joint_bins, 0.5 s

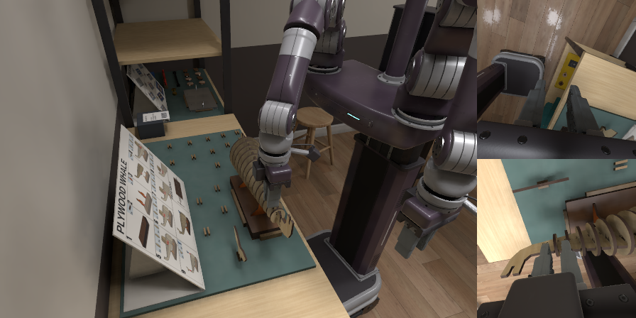R joints -41 51 19 64 0 45 52, 444 140 195, 0 0 -100, -20 -98 0, 16. L joints 43 14 35 111 2 20 -135, 287 400 229, 1 -1 -100, 100 0 1, 32. Torso joints 861. Base. Camera 743 583 708, -35 -73 -59, -90 44 -1

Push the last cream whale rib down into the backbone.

149 63 160 200 127 88 169 42 128 128 128 128 128 128 128 86 128 128 128 128
